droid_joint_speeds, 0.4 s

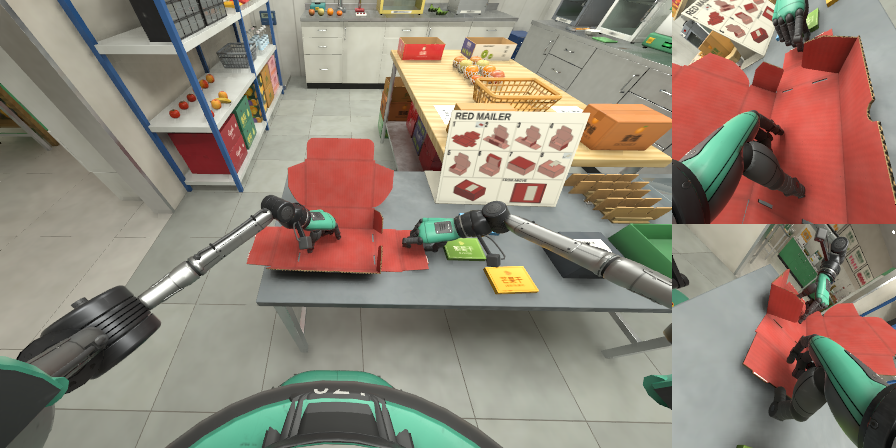R joints 49 55 -70 74 125 -52 -102, 481 -233 12, 18 19 -97, 2 98 19, 25, tips 17 20 105, 16 76 108, 6 43 75, -9 40 66, -21 39 60. L joints 36 27 -49 85 56 -55 -24, 496 41 16, 1 -1 -100, -51 86 -2, 60, tips 14 6 125, 15 -93 127, 6 -45 63, -10 -43 56, -22 -42 51. Torso joints 306. Base. Head 1 47. Camera 103 1 578, 64 1 -77, 2 -100 0

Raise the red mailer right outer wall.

[-0.04, -0.14, 0.06, -0.27, 0.16, -0.20, -0.15, 0.72, -0.003, -0.007, 0.004, 0.000, 0.000, 0.000, 0.000, 0.000, 0.000, 0.000, 0.000, 0.000, 0.000, 0.000, 0.000, 0.00, 0.00, 0.00, 0.00, 0.00, 0.00, 0.00, 0.53, 0.000, 0.000, 0.000, 0.000, 0.000, 0.000, 0.000, 0.000, 0.000, 0.000, 0.000, 0.000, 0.000, 0.000, 0.000, 0.000, 0.000, 0.000, 0.000, 0.00, 0.00]
